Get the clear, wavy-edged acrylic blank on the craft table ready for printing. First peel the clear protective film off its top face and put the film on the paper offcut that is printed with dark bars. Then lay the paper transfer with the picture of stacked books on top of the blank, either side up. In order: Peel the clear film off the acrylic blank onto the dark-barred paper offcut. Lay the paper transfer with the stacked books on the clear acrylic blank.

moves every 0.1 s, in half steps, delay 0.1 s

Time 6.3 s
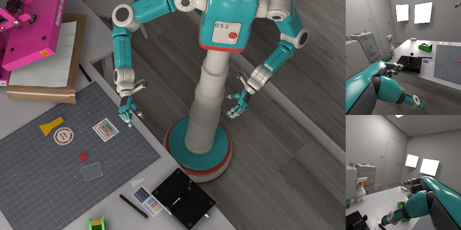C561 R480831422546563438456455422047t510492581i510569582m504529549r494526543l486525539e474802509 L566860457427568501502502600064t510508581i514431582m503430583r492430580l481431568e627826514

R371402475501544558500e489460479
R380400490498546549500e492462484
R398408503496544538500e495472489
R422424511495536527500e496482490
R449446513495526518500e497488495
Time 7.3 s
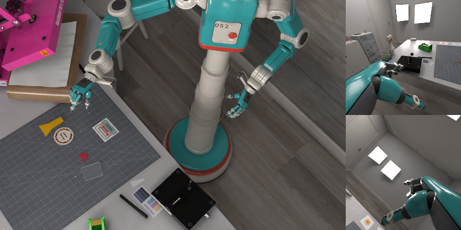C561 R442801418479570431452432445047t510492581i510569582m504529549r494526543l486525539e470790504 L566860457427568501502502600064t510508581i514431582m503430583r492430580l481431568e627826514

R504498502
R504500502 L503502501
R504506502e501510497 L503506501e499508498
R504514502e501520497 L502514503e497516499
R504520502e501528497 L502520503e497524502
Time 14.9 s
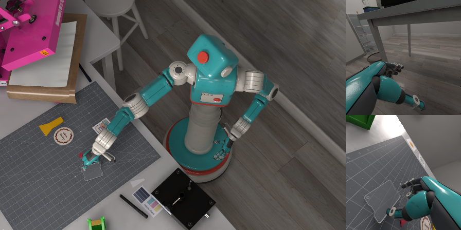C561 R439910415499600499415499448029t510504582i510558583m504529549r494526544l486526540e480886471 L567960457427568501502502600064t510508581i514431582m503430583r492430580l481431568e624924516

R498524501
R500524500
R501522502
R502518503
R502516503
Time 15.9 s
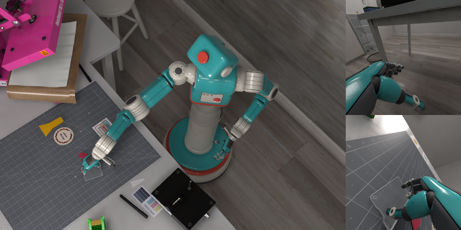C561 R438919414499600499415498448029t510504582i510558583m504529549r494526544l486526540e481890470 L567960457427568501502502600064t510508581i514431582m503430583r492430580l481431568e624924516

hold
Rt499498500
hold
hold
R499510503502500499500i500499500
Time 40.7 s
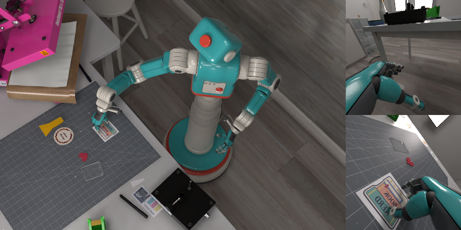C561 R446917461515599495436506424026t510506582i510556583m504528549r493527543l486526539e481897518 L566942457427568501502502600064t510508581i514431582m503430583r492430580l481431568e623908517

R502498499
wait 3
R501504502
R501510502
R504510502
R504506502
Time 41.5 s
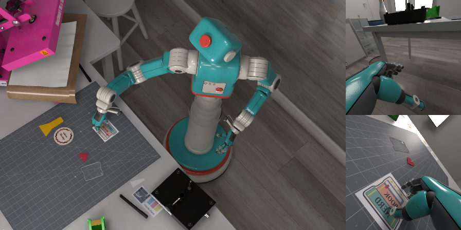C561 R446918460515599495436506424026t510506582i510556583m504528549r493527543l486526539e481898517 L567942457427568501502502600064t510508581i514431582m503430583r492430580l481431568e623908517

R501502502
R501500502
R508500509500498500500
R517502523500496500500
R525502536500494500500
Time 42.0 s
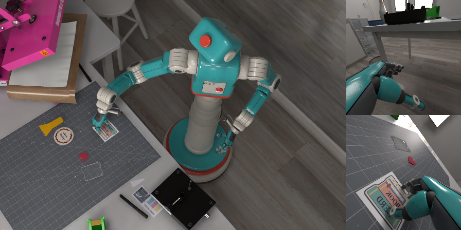C561 R446919461515599495436506423027t510506582i510557583m504528549r493527543l486526539e482898518 L566942457427568501502502600064t510508581i514431582m503430583r492430580l481431568e623908517

R534502547500490500500i500496500
R538502554500488500500i500494500
R542502556502488499500i500492500
R543502558502488499500i500491500
R542502559502488499500
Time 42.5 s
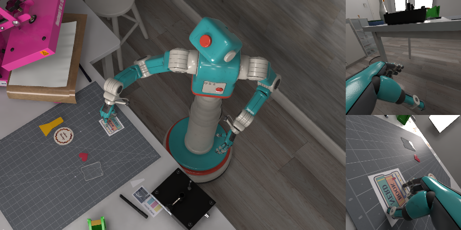C561 R454920472515599496443505418029t510506582i510561582m504528549r493527543l486526539e489901528 L567942457427568501502502600064t510508581i514431582m503430583r492430580l481431568e623908517

R539504555502490499500i501489501
R536504550502490499500
R532504544502492499500i501487501
R526504533502494499500i501485500
R517504523i501484500
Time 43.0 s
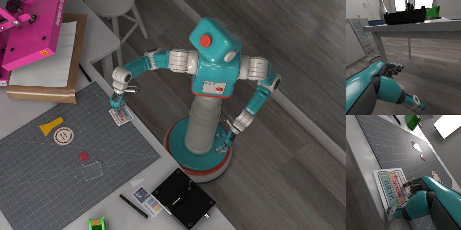C561 R463920485515599497450505413029t510506582i509562582m504528549r493527543l486526539e499902539 L567942457427568501502502600064t510508581i514431582m503430583r492430580l481431568e623908517

Ri502483500
R504504507i502484499
Ri502484499
hold
R504504502i501487499
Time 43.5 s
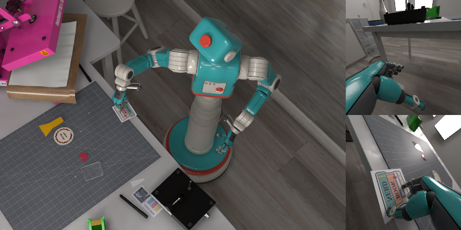C561 R465920487515599497451505413026t510506582i510556583m504528549r493527543l486526539e501901541 L567942457427568501502502600064t510508581i514431582m503430583r492430580l481431568e623908517

hold
R505504504
R507504507
R510504508i500490499
R511504510i500491499
Ri500493499
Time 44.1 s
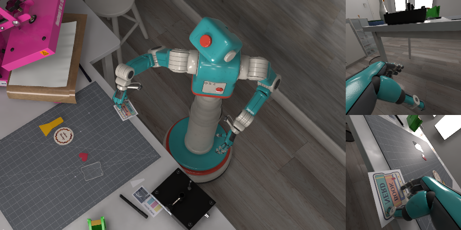C561 R466920488515599497451505413024t510506582i510552583m504528549r493527543l486526539e502901541 L567942457427568501502502600064t510508581i514431582m503430583r492430580l481431568e623908517

Ri500502500
Ri500509501
R503498501i500509501
Ri500507501
Ri500505500
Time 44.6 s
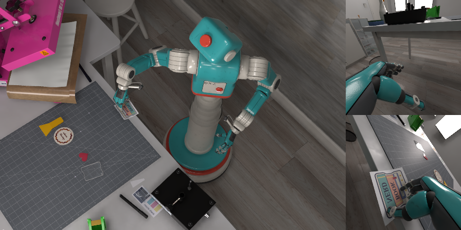C561 R467920489516599498452506413024t510506582i510551583m504528549r493527543l486526539e503901542 L567942457427568501502502600064t510508581i514431582m503430583r492430580l481431568e623908517

Ri500505500
R500500500500498500500i499505500
R503492501497500499500
R507482500491502501500i499505500
R513476501482504502500i500504499
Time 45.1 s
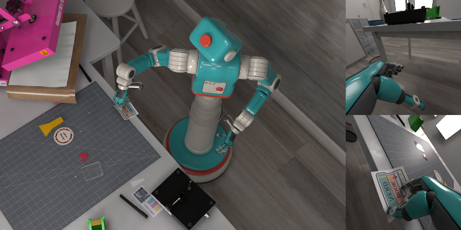C561 R467920489516599498452506413026t510506582i510555583m504528549r493527543l486526539e503901542 L567942457427568501502502600064t510508581i514431582m503430583r492430580l481431568e623908517

R522478501472506504500i500499500
R526484500467508504500
R528490499465508505500i500498500
R526496500464508506500
R524500501463506504500e568504502
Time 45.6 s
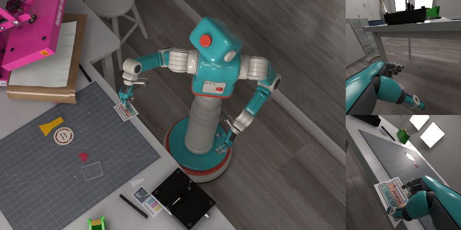C561 R472915488512596473447484417027t510506582i510557583m504528549r493527543l486526539e514905542 L567942457427568501502502600064t510508581i514431582m503430583r492430580l481431568e623908517

R521506503464502506500e559494508
R518512505464500506500e552492508
R514518508463498509500e543494501
R510524508463496509500e531498497
R501530506466494510500e515504490
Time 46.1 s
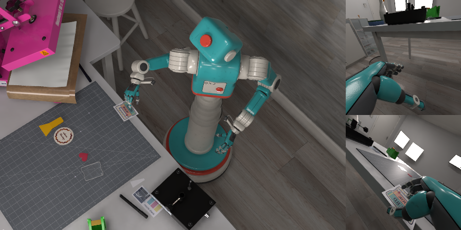C561 R477916488507584446447457427026t510506582i510556583m504528549r493527543l486526539e529904543 L567942457427568501502502600064t510508581i514431582m503430583r492430580l481431568e623908517

R493534500469494510500e497512483
R482526490476494508500e478514488
R469508477e460508499
R469486477e456494513
R484466489e469480526
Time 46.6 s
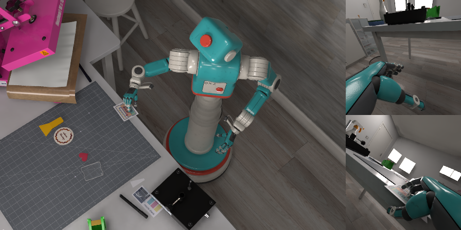C561 R474923485505567426454436439026t510506582i510556583m504528549r493527543l486526539e527907541 L567942457427568501502502600064t510508581i514431582m503430583r492430580l481431568e623908517

R496458498e483476529
R499462498e488482522
R499474498e491488513
R498486501
hold
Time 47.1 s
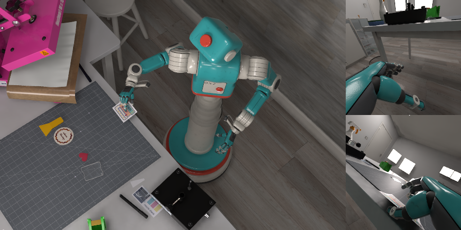C561 R471915483505567426454436438026t510506582i510556583m504528549r493527543l486526539e521902546 L567942457427568501502502600064t510508581i514431582m503430583r492430580l481431568e623908517

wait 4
R499500503
hold
hold
hold
R501500502t500504500i500495500
R501502502
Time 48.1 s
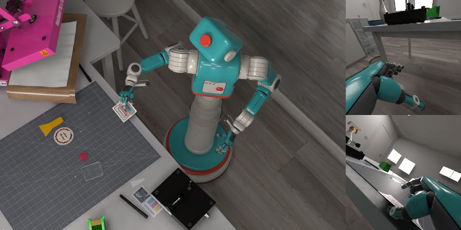C561 R471914483505567426454436438026t510506582i510556583m504528549r493527543l486526539e521902547 L567942457427568501502502600064t510508581i514431582m503430583r492430580l481431568e623908517

R500502500t500504500i500495500
Rt500504500i500495500
R500496500t500504500i500495500
R500494500t500504500i500495500
R499492498t500505500i500495500
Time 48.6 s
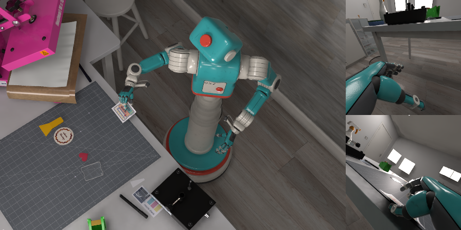C561 R471914483505567426454436438017t510511582i510549583m504528549r493527543l486526539e521902546 L567942457427568501502502600064t510508581i514431582m503430583r492430580l481431568e623908517

R499492498t500505500i500495500
R500494500t499505500i500495500
Rt500505500i501495500
Rt500505500i501495500
Rt500505500i500495500
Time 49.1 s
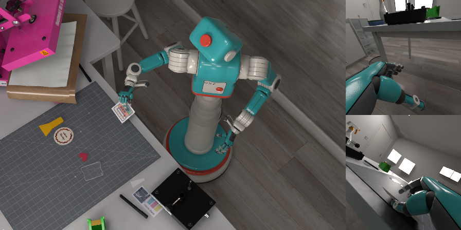C561 R470913483505567426454436438007t510518582i510542583m504528549r493527543l486526539e520901547 L567942457427568501502502600064t510508581i514431582m503430583r492430580l481431568e623908517

Rt500502499i500498499
Rt501514495i502487495m500500499l500500499
Rt500503499i500497499m500501500l500499500
Rt502516494i503486494m500500499r500500499l500500499
Rt504527483i506475482m500500498r500500498l500500498
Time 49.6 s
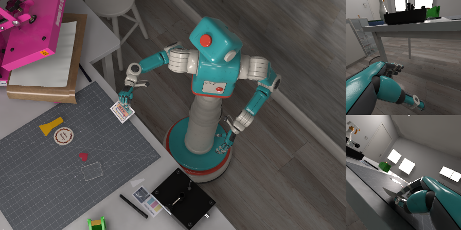C561 R470913483505567426454436438000t510525581i511534581m504529549r493527543l486526539e520902547 L567942457427568501502502600064t510508581i514431582m503430583r492430580l481431568e623908517

Rt506534473i508470471
Rt506531477i508472476m500500498r500500498
Rt505528482i506477482m500500498r500500498l501500498
Rt502517490i505476485m500500498
Rt502514492i505476487m500500498r500500498
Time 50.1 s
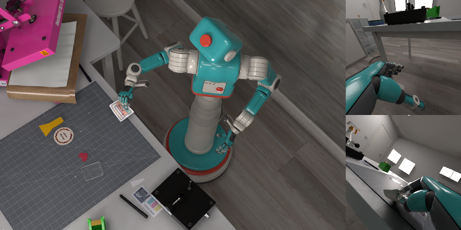C561 R470913483505567426454436438000t511532579i511538582m504529546r493527541l486526537e520902547 L567942457427568501502502600064t510508581i514431582m503430583r492430580l481431568e623908517

Rt501512494i504479489m500500498l500500498
Rt501509496i503483492m500500498r500500498
Rt500505498i502487494m500500498
Rt500502499i502490496m500500498r500501499l500501500
Rt499500500i500493497m500501499
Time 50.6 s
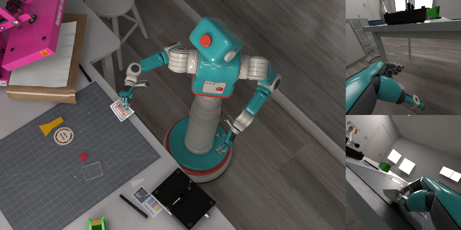C561 R470913483505567426454436438000t511531580i511537583m504529544r493527538l486526534e520902547 L567942457427568501502502600064t510508581i514431582m503430583r492430580l481431568e623908517

Rt498500500i497495498m500501500
Rt499501500i499493498m500500501r500500501l500500501
Rt501505498i501490496
Rt501504499
Rt500503499i500493497r500501500
Rt500502500i500495498
Ri500494497
hold
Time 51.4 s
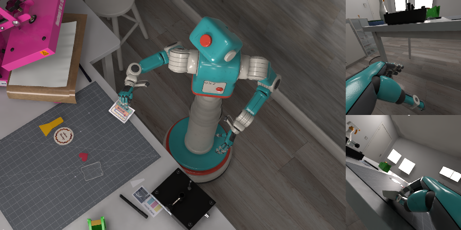C561 R470913483505567426454436438000t510529580i511535583m504529543r493528539l486527535e520902547 L567942457427568501502502600064t510508581i514431582m503430583r492430580l481431568e623908517

Rt501503499i501493497r500499500
hold
R499496503
R499492503
R498482497498502501500
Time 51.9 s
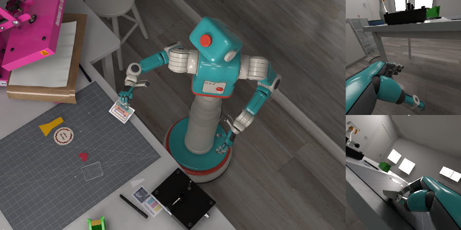C561 R470913483505567426454436438000t510529581i511536582m504529543r493527539l486527535e520901547 L567942457427568501502502600064t510508581i514431582m503430583r492430580l481431568e623908517

R493472485
R487464468500504500500
R479462452500508500500
R474466432500510500500
R470470415500512500500
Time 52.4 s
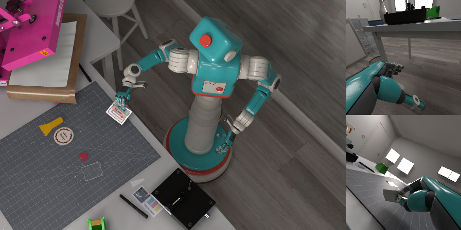C561 R467906476502567426452436440000t510529581i511536582m504529543r493527539l486527535e513899548 L567942457427568501502502600064t510508581i514431582m503430583r492430580l481431568e623908517

R469476406498514501500e426520442
R467480403498516501500
R464486402500518500500
R464490402500518500500
R466494404500518500500
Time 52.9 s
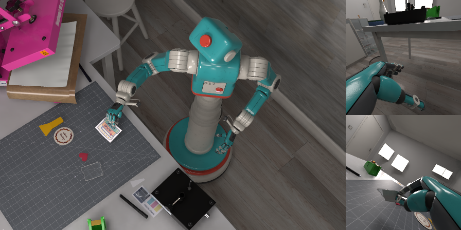C561 R459901452493567426445436447000t510529581i511536582m504529543r493527539l486527535e497906530 L567942457427568501502502600064t510508581i514431582m503430583r492430580l481431568e623908517

R467498403500518500500
R467506403500516500500
R468514407500514500500
R473524420500512500500
R479532436502510499500
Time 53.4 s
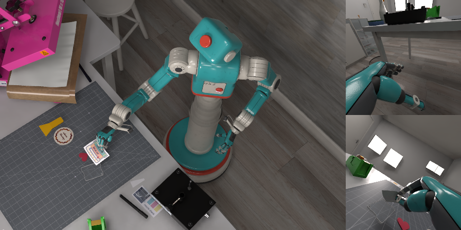C561 R449901426482567428438435456000t510528581i511535582m504529543r493527539l486527535e494909501 L567942457427568501502502600064t510508581i514431582m503430583r492430580l481431568e623908517

R485536457502508499500
R492534479
R499522494
R502508499
hold
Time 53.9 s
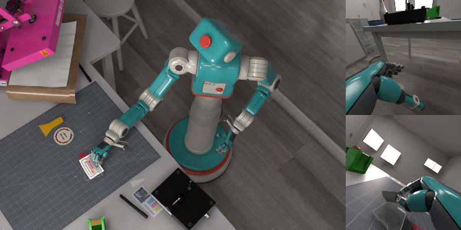C561 R445909416478567429436436459000t510528581i511535582m504529543r493527539l486527535e495907491 L567942457427568501502502600064t510508581i514431582m503430583r492430580l481431568e623908518

hold
R501498502
R500498500496502498500
R498496497492504491500
R497496492489508486500
R496500490489508486500
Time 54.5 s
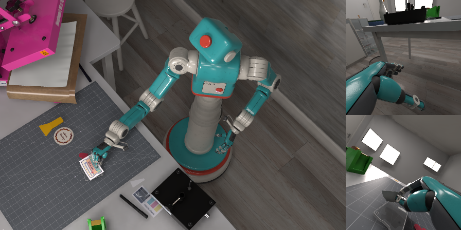C561 R445909415479566428433436461000t510528581i511535582m504529543r493527539l486527535e495906490 L567942457427568501502502600064t510508581i514431582m503430583r492430580l481431568e623908518

R497502492493506488500
R499502498496502493500
hold
R501498502
hold
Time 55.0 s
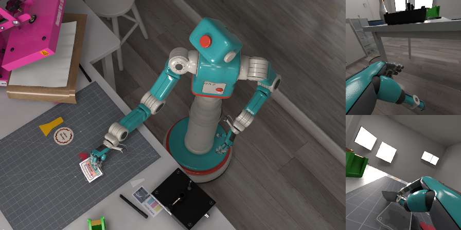C561 R444910413482563425426440468000t510528581i511535582m504529543r493527539l486527535e497906487 L567942457427568501502502600064t510508581i514431582m503430583r492430580l481431568e623908518

hold
R503500501t500499500i500498499m500500501r500500501l500500501
R502502503t500490501i499508500m500499502l500500502
R502504503t500482501i499516500m500500505r500499504
R501506502t500482501i499517501
R503508501l500500501
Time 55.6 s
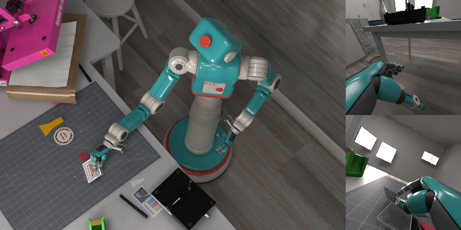C561 R444911413482563425427440468004t510521582i510541582m504528545r494527540l485527537e497906487 L567942457427568501502502600064t510508581i514431582m503430583r492430580l481431568e623908518

R501506502m500500502r500500502l501499502
R502504503t500498500
R505504504
R510502505l500500501
R517500508
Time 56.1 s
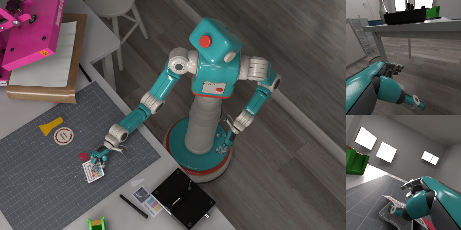C561 R444913413482563425427440468022t510508582i510553583m504529549r494526544l486526539e497906487 L567942457427568501502502600064t510508581i514431582m503430583r492430580l481431568e623908518

R522498510
R526496512
R530494514
R534490516
R538480516
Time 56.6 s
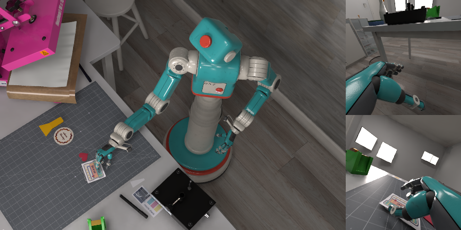C561 R450913416482563425427440468023t510508582i510553583m504529549r494526544l486526539e502910489 L567942457427568501502502600064t510508581i514431582m503430583r492430580l481431568e623908518

R539468518
R537454517
R530440514e505502504
R524436511e486496504
R517440508e478494502
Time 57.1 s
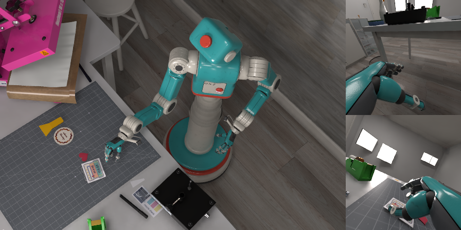C561 R459903420481563425427440468023t510508582i510553583m504529549r494526544l486526539e509912491 L567942457427568501502502600064t510508581i514431582m503430583r492430580l481431568e623908518

R510460505e483494499
hold
hold
R501498502
hold
